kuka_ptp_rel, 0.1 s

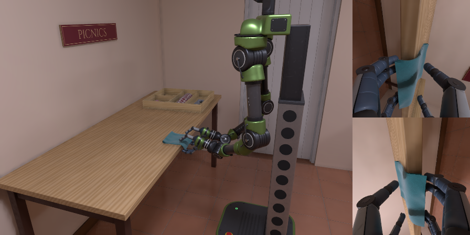R joints -44 -15 78 -139 -62 -39, 474 -45 -3, 95 9 -31, -30 -3 -95, 52, tips 0 -35 145, 12 34 147, -12 34 146. L joints -41 -18 80 -140 -62 -38, 471 76 -4, 95 -4 -31, 31 -1 95, 52, tips 0 35 145, 12 -34 146, -12 -34 146. Torso joints 638. Base. Camera -78 1477 726, 36 -87 -34, -93 -38 -3

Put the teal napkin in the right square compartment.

R: PTP_REL {A1 0.05, A2 -0.24, A3 0.56, A4 0.07, A5 0.27, A6 -0.20}
R: GRIP(52.6)
L: PTP_REL {A1 -0.24, A2 -0.34, A3 0.84, A4 0.37, A5 0.24, A6 -0.55}
L: GRIP(52.7)
